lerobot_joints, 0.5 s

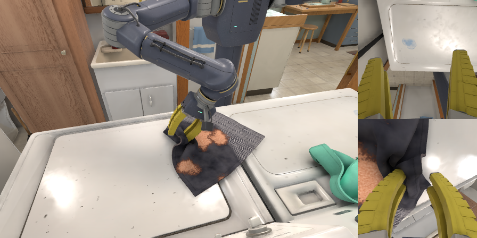R joints 87 66 -104 108 -154 127 20, 464 -536 41, -19 -46 -87, -32 -81 50, 41. L joints 101 24 -86 68 142 -127 86, 710 174 286, 0 0 -100, -7 -100 0, 110. Camera 900 -733 497, -70 32 -63, 42 91 -1
{"right_j1.pos": 86.6, "right_j2.pos": 66.1, "right_j3.pos": -104.0, "right_j4.pos": 108.4, "right_j5.pos": -153.9, "right_j6.pos": 127.1, "right_j7.pos": 20.3, "right_grip.pos": 37, "left_j1.pos": 101.4, "left_j2.pos": 23.9, "left_j3.pos": -86.2, "left_j4.pos": 67.8, "left_j5.pos": 141.8, "left_j6.pos": -127.1, "left_j7.pos": 85.8, "left_grip.pos": 100}

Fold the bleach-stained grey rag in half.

{"right_j1.pos": 89.6, "right_j2.pos": 65.9, "right_j3.pos": -106.1, "right_j4.pos": 108.9, "right_j5.pos": -152.9, "right_j6.pos": 127.8, "right_j7.pos": 19.9, "right_grip.pos": 36, "left_j1.pos": 101.4, "left_j2.pos": 23.9, "left_j3.pos": -86.2, "left_j4.pos": 67.8, "left_j5.pos": 141.8, "left_j6.pos": -127.1, "left_j7.pos": 85.8, "left_grip.pos": 100}
